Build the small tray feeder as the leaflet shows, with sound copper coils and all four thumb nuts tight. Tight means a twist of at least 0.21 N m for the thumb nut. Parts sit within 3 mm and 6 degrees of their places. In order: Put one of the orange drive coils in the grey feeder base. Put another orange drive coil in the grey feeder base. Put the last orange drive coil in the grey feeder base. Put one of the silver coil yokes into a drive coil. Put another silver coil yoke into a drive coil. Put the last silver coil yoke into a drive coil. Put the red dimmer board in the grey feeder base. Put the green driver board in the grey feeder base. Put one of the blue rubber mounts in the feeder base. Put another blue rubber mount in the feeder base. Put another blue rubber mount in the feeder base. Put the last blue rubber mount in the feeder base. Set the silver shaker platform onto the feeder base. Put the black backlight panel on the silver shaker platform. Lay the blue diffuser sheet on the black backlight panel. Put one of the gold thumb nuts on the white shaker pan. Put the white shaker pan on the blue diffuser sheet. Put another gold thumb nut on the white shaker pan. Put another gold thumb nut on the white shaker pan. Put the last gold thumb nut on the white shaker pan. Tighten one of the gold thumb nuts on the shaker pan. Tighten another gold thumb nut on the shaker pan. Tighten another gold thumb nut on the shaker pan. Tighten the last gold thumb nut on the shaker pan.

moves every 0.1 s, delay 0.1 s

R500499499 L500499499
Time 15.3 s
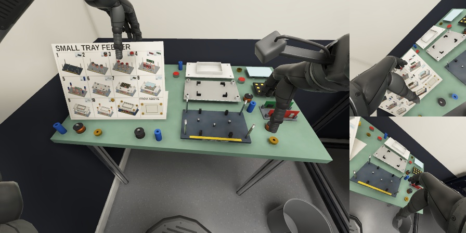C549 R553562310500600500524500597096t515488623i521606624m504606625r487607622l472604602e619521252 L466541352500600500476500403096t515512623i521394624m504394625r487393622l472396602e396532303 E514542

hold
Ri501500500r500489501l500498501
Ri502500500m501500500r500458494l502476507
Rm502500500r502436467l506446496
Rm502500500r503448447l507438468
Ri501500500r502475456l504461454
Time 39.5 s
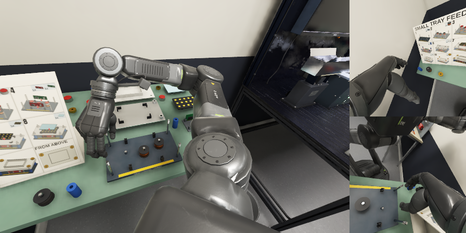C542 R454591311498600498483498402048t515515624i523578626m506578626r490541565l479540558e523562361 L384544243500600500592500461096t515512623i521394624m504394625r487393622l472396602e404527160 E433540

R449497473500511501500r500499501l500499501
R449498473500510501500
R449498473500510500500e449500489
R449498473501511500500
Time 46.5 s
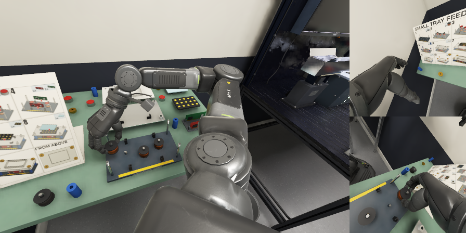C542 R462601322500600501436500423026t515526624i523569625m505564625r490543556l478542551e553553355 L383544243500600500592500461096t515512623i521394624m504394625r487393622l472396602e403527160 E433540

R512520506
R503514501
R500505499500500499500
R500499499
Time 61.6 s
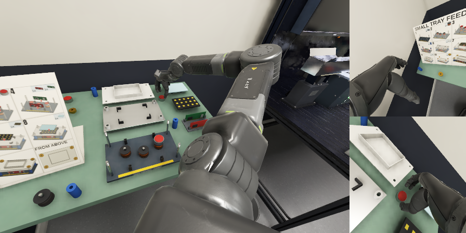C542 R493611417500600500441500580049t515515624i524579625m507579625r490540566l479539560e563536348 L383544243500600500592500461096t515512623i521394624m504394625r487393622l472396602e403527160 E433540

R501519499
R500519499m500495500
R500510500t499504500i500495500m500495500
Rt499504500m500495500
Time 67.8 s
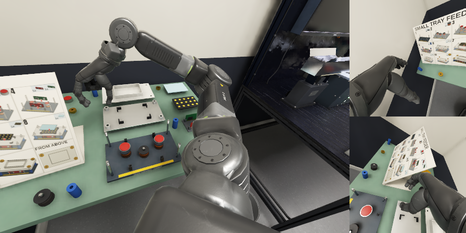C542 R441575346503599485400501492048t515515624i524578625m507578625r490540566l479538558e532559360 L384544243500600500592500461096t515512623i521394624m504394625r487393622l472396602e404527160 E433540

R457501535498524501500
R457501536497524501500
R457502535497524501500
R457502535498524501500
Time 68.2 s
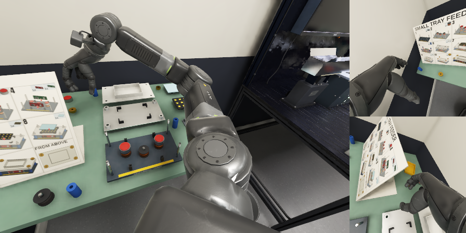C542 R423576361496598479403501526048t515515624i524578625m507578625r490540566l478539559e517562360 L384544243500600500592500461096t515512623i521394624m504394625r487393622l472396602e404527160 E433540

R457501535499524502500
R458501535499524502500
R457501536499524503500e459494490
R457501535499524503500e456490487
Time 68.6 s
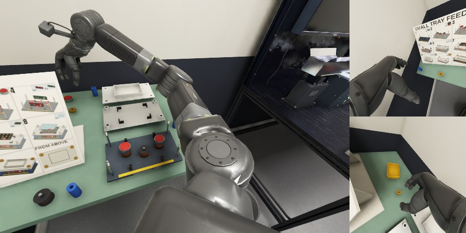C542 R405576375487597478418502557048t515515624i524578625m507578625r490540566l478539559e499561357 L384544243500600500592500461096t515512623i521394624m504394625r487393622l472396602e404527160 E433540

R458502535499524503500e454489483
R459509533499525503500e452490479
R461518531500525503500
R470533524500524503500
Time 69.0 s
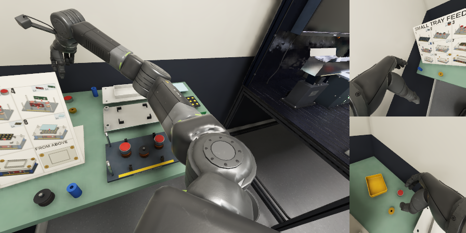C542 R387579390476595481442502581048t515515624i524578625m507578625r490540566l478539559e480557349 L384544243500600500592500461096t515512623i521394624m504394625r487393622l472396602e404527160 E433540

R481545516500524504500
R492553508501524504500
R498554503501523503500
R500546499501519503500
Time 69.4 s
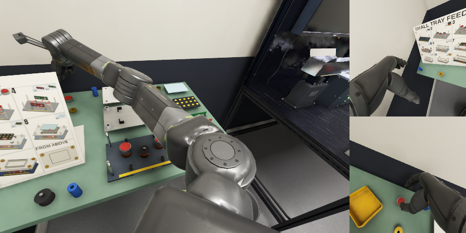C542 R379598396467594489472501596048t515515624i524578625m507578625r490540566l478539559e474565344 L384544243500600500592500461096t515512623i521394624m504394625r487393622l472396602e404527160 E433540

R501536498500514502500
R501520498500508501500
hold
hold
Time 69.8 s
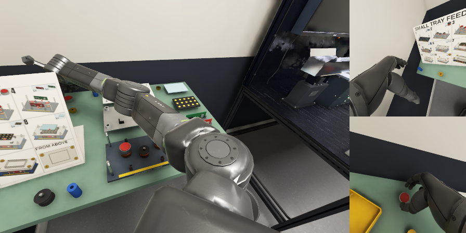C542 R379611396463593495489501599048t515515624i524578625m507578625r490540566l478539559e473570342 L384544243500600500592500461096t515512623i521394624m504394625r487393622l472396602e404527160 E433540

hold
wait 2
R502498499
hold
R502498499
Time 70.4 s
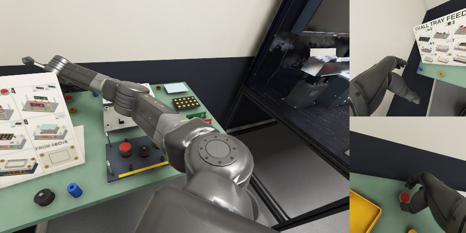C542 R379611396463593496489500599048t515515624i524578625m507578625r490540566l478539559e474570343 L384544243500600500592500461096t515512623i521394624m504394625r487393622l472396602e404527160 E433540

hold
hold
R500509498t500505500i500495500m500495500
R500518498
R501517498t500505500m500495500
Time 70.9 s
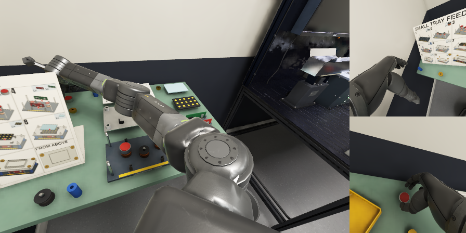C542 R379613396463593495489500599044t515517624i524576625m507576625r490540566l478539559e473572342 L384544243500600500592500461096t515512623i521394624m504394625r487393622l472396602e404527160 E433540

R501509499t500504500i500496500m500495500
R501503499t500504500i500496500m500495500
Rt500504500i500496500m500495500
Rt500499500i500496500m499500500
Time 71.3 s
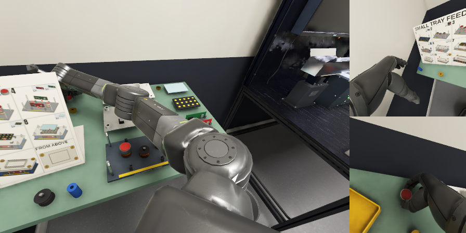C542 R379617396463593496489500599034t515522624i524570625m507571626r490540566l478539559e473573342 L384544243500600500592500461096t515512623i521394624m504394625r487393622l472396602e404527160 E433540

Rt500503499i500499500m499498499
Rt501510498i499497499m500495498r500500498l501501499
Rt501516497i499495499m500493498r500500497l501501497
Rt501512498i499496499m500495499
R501492499501498501500i499495499m500494499r500500497
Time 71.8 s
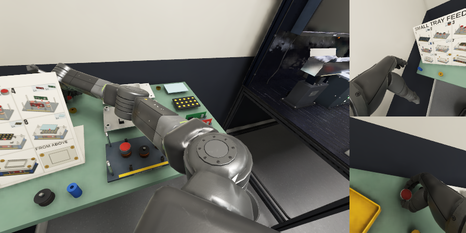C542 R379618396463593495489500599032t515523624i524570625m506570625r490540563l479539557e473573342 L384544243500600500592500461096t515512623i521394624m504394625r487393622l472396602e404527160 E433540

R501482500501496501500i499494499r500500497l501500498e504491506
R502469499500490500500m500493498l500500498e508486510
R505456497500483500500t501512498r500500497l500500498
R513454492500478500500t501514497i499493498m500492497l500500498
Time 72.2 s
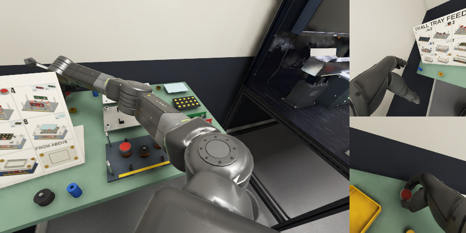C542 R380609396464593492479500598032t515523624i524570625m506570626r490540561l479540555e476570344 L384544243500600500592500461096t515512623i521394624m504394625r487393622l472396602e404527160 E433540

R525459484500475500500t501516496r500501497l500501498
R537472476500473500500t501517496i499492498m500492497l500501498
R544485471499473500500r500501498
R547494469499473500500r500501498l500501499
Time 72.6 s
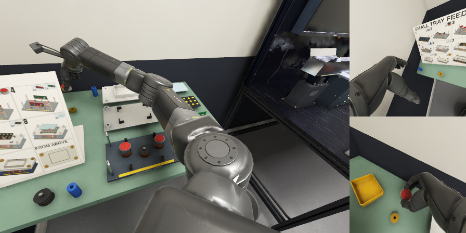C542 R391595389468593481446499584031t515523624i523569625m506569625r490541558l478540552e491568353 L384543243500600500592500461096t515512623i521394624m504394625r487393622l472396602e404527160 E433540

R547498468499473500500e554501513
R546499468499473500500e550497509
R546499467499473500500r500502499
R546498467499473499500
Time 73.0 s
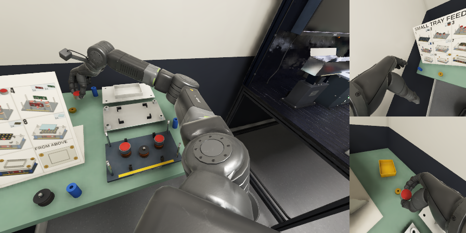C542 R412595374479593469416499555031t515523624i524569625m506569625r490542556l478541551e518568360 L384544243500600500592500461096t515512623i521394624m504394625r487393622l472396602e404527160 E433540

R546498468499473499500
R545498468499474500500
R546499468499474500500
R546498467500473500500
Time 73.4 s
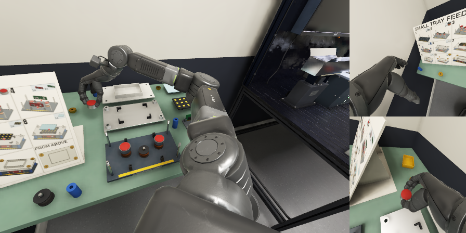C542 R429595362491593464403500525031t515523624i524569625m506569625r490543556l478541551e531566360 L384544243500600500592500461096t515512623i521394624m504394625r487393622l472396602e404527160 E433540

R545498467500473499500
R545499467499473499500
R545499468499474499500
R546498467499474499500
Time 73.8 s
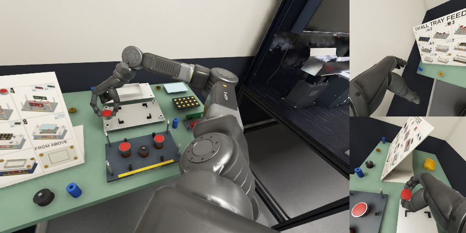C542 R451595348507593464402500482031t515523624i524569625m506569625r490543556l478541551e547557357 L384544243500600500592500461096t515512623i521394624m504394625r487393622l472396602e404527160 E433540

R546498467499473499500
R546499467499473500500
R546499467499474500500
R544503467499474499500e516486492
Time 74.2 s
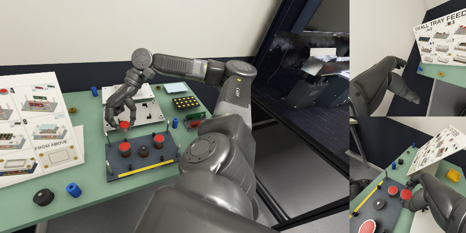C542 R470594335519593469415500447031t515523624i524569625m506569625r490543556l478541551e556548353 L383544243500600500592500461096t515512623i521394624m504394625r487393622l472396602e404527160 E433540

R541509470500475499500e513492493
R531515477500479499500e507495496
R517521487499485499500e498502501
R506518495499491499500
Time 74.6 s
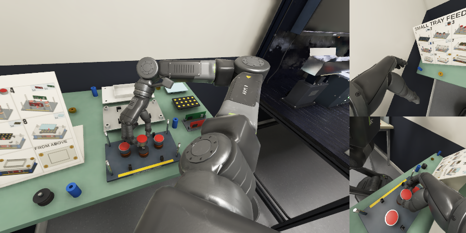C542 R483600326528593476435500424031t515523624i524569625m506569625r490543556l478541551e559545352 L384543243500600500592500461096t515512623i521394624m504394625r487393622l472396602e403527161 E433540

R501509498
hold
hold
hold
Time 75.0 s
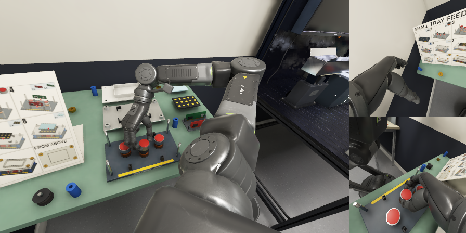C542 R484603325529593477437500422031t515523624i524569625m506569625r490543556l478541551e558546352 L384543243500600500592500461096t515512623i521394624m504394625r487393622l472396602e404527160 E433540

hold
R499499499
hold
hold
R500499499
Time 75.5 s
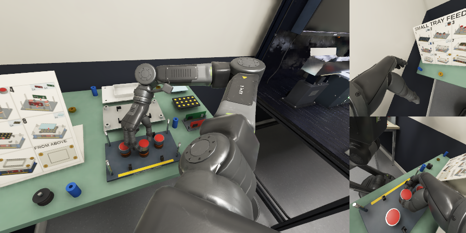C542 R483603325529593477437500422031t515523624i524569625m506569625r490543556l478541551e558547352 L384543243500600500592500461096t515512623i521394624m504394625r487393622l472396602e404527160 E433540

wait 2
R499500499501499500500
R499502498501499499500
R499504498
R500506499
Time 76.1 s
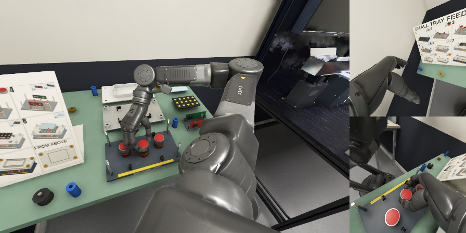C542 R483604325530593478438501422031t515523624i524569625m506569625r490543556l478541551e557548353 L384543243500600500592500461096t515512623i521394624m504394625r487393622l472396602e404527160 E433540

R500507499
R500507499
hold
Ri500493499
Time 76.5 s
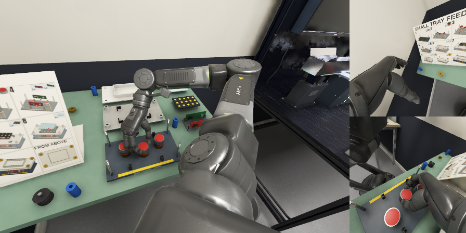C542 R483607325530593478438501422031t515523624i524569625m507569625r490543556l478541551e556548353 L384543243500600500592500461096t515512623i521394624m504394625r487393622l472396602e404527160 E433540

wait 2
Rt501508498i499497499m499496499
Rt499500500i499500500m500499500
R500498499t500499500i499501500m500501500
R500496499t500499500i500502500m500502500
R499486500500502500500t500498500i500502500m500502500
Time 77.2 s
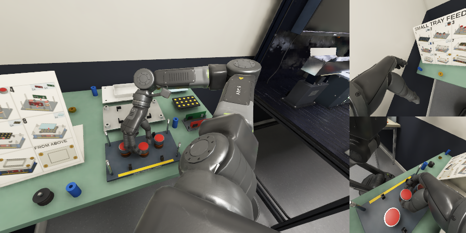C542 R483607325530593478438501422035t515521624i524571625m506571625r490543556l478541551e556548353 L384543243500600500592500461096t515512623i521394624m504394625r487393622l472396602e404527161 E433540

R496475502500504500500t500498500i500503500m500503500
R485471509500510500500t500495500i500505500m500505500r500498504l500499502
R473473517500516500500t500501500i500499500m500499500r500499503l501498505
R465477522500519500500t500503500m500498500r500498507l500499504
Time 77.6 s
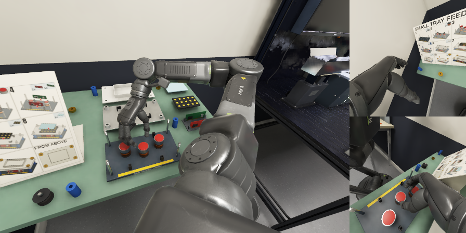C542 R477596329527593474428501431042t515518624i524575625m506575625r490542559l478540553e555549354 L384543243500600500592500461096t515512623i521394624m504394625r487393622l472396602e404527161 E433540

R462480524500520500500i500497500r500500504
R460481524500521500500r500500504l500500502
R460481524501521500500r500500502
R460483524501521500500r500500502e474514508
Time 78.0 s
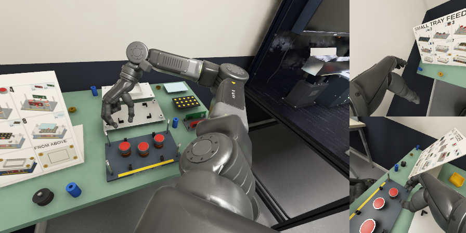C542 R460589339518593467411502455035t515522624i524572625m506572625r490541563l478540557e547556357 L384543243500600500592500461096t515512623i521394624m504394625r487393622l472396602e404527160 E433540

R461487525501521500500l500500502e475512506
R465502522501521501500r500500502
R472519518501520501500r500499501
R484530510501517500500r500499501l501500501
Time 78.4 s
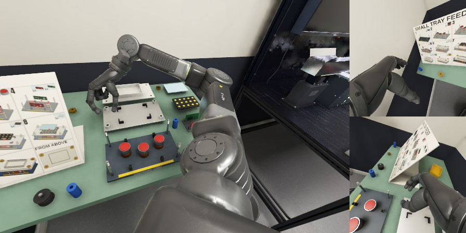C542 R445590349508593463401502483035t515522624i524572625m506572625r490541565l478540559e539561359 L383544243500600500592500461096t515512623i521394624m504394625r487393622l472396602e404527160 E433540

R495532503500514500500
R501521499501508501500
R502507498501503501500
hold
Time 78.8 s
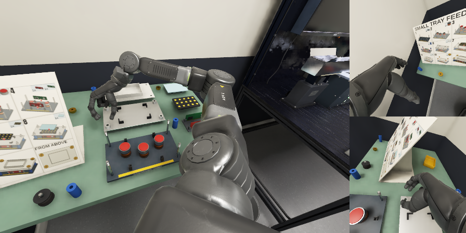C542 R443599350503593463400501496035t515522624i524572625m506572625r490540566l479540559e542561358 L384544243500600500592500461096t515512623i521394624m504394625r487393622l472396602e404527160 E433540

hold
hold
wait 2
L502498498
hold
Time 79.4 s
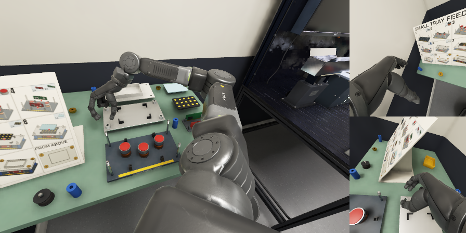C542 R443599350503593463400501496035t515522624i524572625m506572625r490540566l479540559e542561358 L384544243500600500592500461096t515512623i521394624m504394625r487393622l472396602e404527160 E433540

L502499498
hold
hold
hold
B500500498
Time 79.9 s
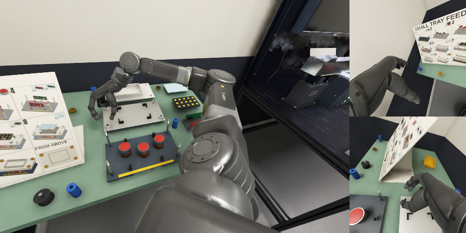C542 R443599350503593463400501496035t515522624i524572625m506572625r490540566l479540559e542561358 L384544243500600500592500461096t515512623i521394624m504394625r487393622l472396602e404527160 E433540

B499499491
B497499479
B496498467
R502499499 B495498457
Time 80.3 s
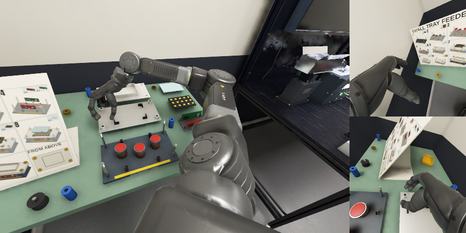C542 R443599350503593463400501496035t515522624i524572625m506572625r490540566l479540559e541561359 L384544243500600500592500461096t515512623i521394624m504394625r487393622l472396602e405527159 E433540

L501498499 B493497448
B492497438
B492496431
B491496426
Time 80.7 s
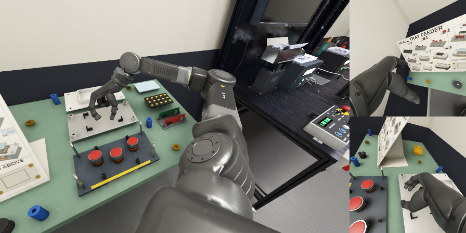C542 R443599350503593463400501496035t515522624i524572625m506572625r490540566l479540559e543560358 L384543243500600500592500461096t515512623i521394624m504394625r487393622l472396602e404527160 E433540

B490496423
B490496421
B490496421
B491497424
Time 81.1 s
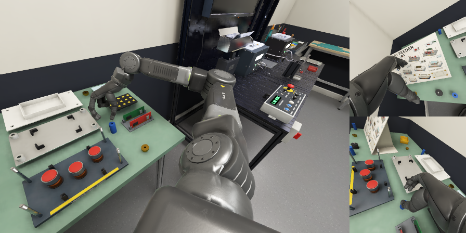C542 R443599350503593463400501496035t515522624i524572625m506572625r490540566l479540559e542560358 L384543243500600500592500461096t515512623i521394624m504394625r487393622l472396602e404527160 E433540

B491497427
B492497434
B492497440
B493497448
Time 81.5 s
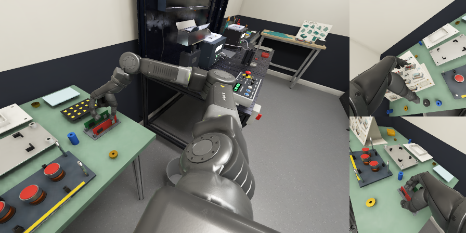C542 R443599350503593463400501496035t515522624i524572625m506572625r490540566l479540559e542561358 L384544243500600500592500461096t515512623i521394624m504394625r487393622l472396602e404527160 E433540

B495497458
B497498469
B498499480
hold
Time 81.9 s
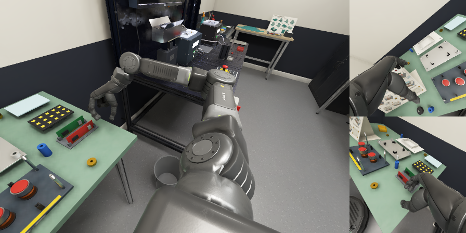C542 R443599350502593463400501496035t515522624i524572625m506572625r490540566l479540559e542561358 L384543243500600500592500461096t515512623i521394624m504394625r487393622l472396602e403527160 E433540

hold
hold
hold
hold
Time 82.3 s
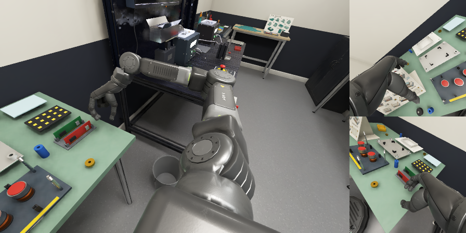C542 R443599350503593463400501496035t515522624i524572625m506572625r490540566l479540559e542561358 L384544243500600500592500461096t515512623i521394624m504394625r487393622l472396602e404527160 E433540

hold
hold
hold
E507499
E528498
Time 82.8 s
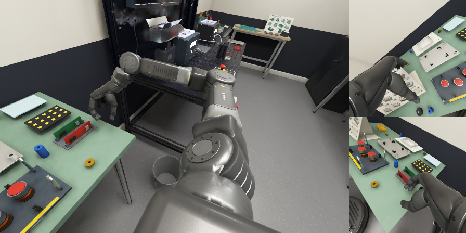C542 R444599350502593463400501496035t515522624i524572625m506572625r490540566l479540559e543561358 L384544243500600500592500461096t515512623i521394624m504394625r487393622l472396602e403527161 E433540

E558496
E592493
E620491
E639490
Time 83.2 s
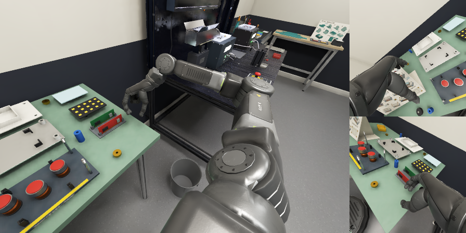C543 R477599360493593464403501522035t515522624i524572625m506572625r490540566l479540559e575560342 L392543272500600500579500438096t515512623i521394624m504394625r487393622l472396602e389527187 E448539

E648490
E644490
E628491
E602493
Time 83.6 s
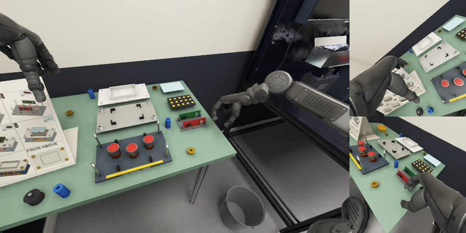C543 R565599344471593476438501579035t515522624i524572625m506572625r490540566l479540559e630560268 L444543330500600500522500402096t515512623i521394624m504394625r487393622l472396602e388527266 E487536

E567495
hold
hold
hold
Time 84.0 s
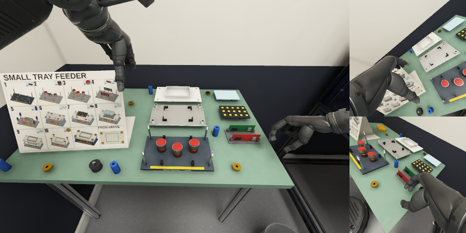C542 R590599326467593483458501591035t515522624i524572625m506572625r490540566l479540559e636561238 L468544340500600500500500400096t515512623i521394624m504394625r487393622l472396602e399527290 E500535

hold
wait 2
R498499501501501499500m500499500
R493500512504508494500t500505500i500495500m500495500
R487501524507516488500m500495500
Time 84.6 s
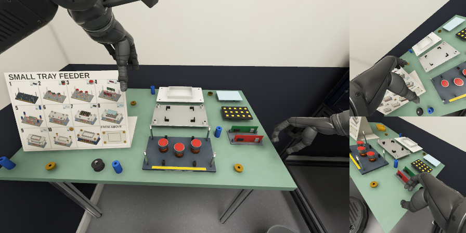C542 R590599328469594487462501593033t515523624i524571625m506571625r490540566l479540559e635561238 L469544340500600500499500400096t515512623i521394624m504394625r487393622l472396602e400527290 E501535

R481503532508522483500t500505500i500495500m500495500
R480504535508524481500t500504500i500495500m500495500
R482509531508522483500t500502500i500499500m500498500
R487514524506519485500t500507498i499496499m500496498r500500499l500500499
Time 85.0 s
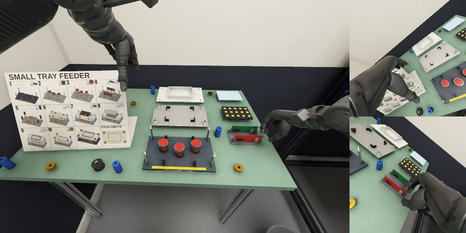C542 R583602342491600503492496600021t515528624i524565625m506564625r490540566l479540559e632568250 L469544340500600500499500400096t515512623i521394624m504394625r487393622l472396602e400527290 E501535

R492512513503512490500t499500500i500499500m500499500r499500500l500499500
R496504504502505496500t500504499i500497499m500497499
Rt501507498i500496499m500496499r500500497l500500498
Rt500499500i500501500m500500501r500500501l500500501
